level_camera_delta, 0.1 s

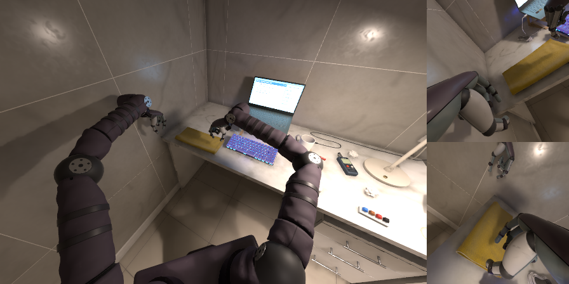R 24 582 679, -5 100 2, -88 -5 48, 22, tips 15 15 139, 15 69 140, 7 35 80, -9 33 70, -23 31 63. L -321 525 690, 0 100 0, -43 0 -90, 18, tips 15 -18 140, 15 -66 141, 6 -35 80, -9 -32 70, -23 -32 62. Camera 668, 0 67 74, 100 0 0

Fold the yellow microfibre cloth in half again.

R501544497501499500504t500497500i500502500m500500500r500500499l500500499 L500500500500500500501t500501500i500500500m500500500r500500499l500500500
